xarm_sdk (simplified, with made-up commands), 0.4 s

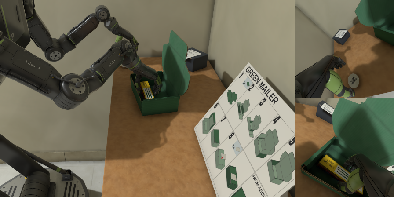R 553 66 841, 0 0 -100, 99 13 0, 46, tips 15 16 124, 21 77 125, 4 77 125, -13 78 122, -28 79 109. L 475 385 887, 0 0 -100, -99 -14 0, 82, tips 15 2 124, 21 -95 126, 4 -95 125, -12 -95 121, -28 -95 107. Base. Camera 440 -937 1422, 10 85 -52, 99 -10 2
right.set_servo_cartesian([552.5, 65.6, 841.2, -179.9, 0.2, 97.7])
right.set_gripper_position(411)
right.move_thumb(14.9, 16.0, 124.2)
right.move_index(20.9, 77.2, 125.5)
right.move_middle(3.9, 77.5, 125.3)
right.move_ring(-13.0, 77.7, 121.6)
right.move_little(-28.0, 79.2, 109.1)
left.set_servo_cartesian([474.5, 385.2, 886.9, 179.8, 0.1, -81.9])
left.set_gripper_position(722)
left.move_thumb(15.0, 1.6, 124.4)
left.move_index(21.0, -95.1, 125.6)
left.move_middle(3.5, -94.8, 125.4)
left.move_ring(-12.4, -95.0, 121.4)
left.move_little(-27.8, -95.0, 107.0)
base.move(0.0, 0.0, 0.0)

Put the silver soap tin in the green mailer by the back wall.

right.set_servo_cartesian([552.9, 45.6, 910.0, -181.8, -1.6, 106.6])
right.set_gripper_position(412)
right.move_thumb(15.0, 15.7, 124.2)
right.move_index(20.9, 77.9, 125.4)
right.move_middle(4.0, 77.3, 125.2)
right.move_ring(-13.0, 77.8, 121.6)
right.move_little(-27.9, 79.4, 109.1)
left.set_servo_cartesian([474.5, 385.3, 886.9, 179.8, 0.1, -81.9])
left.set_gripper_position(720)
left.move_thumb(15.1, 1.5, 124.4)
left.move_index(21.0, -95.3, 125.6)
left.move_middle(3.5, -95.0, 125.4)
left.move_ring(-12.3, -95.2, 121.4)
left.move_little(-28.2, -96.6, 106.3)
base.move(-0.1, 0.0, 0.0)
